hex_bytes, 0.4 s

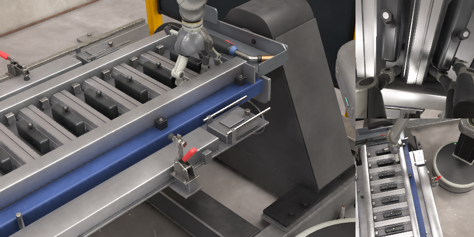R -8 919 1570, -3 100 7, 65 -3 76, 72, tips 0 -48 174, 30 95 176, 0 48 178, -30 95 176. Camera 943, -3 56 83, 100 6 0

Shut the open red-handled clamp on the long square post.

81B8075D880080080079780072782380097F70E8007C07FF80098270C
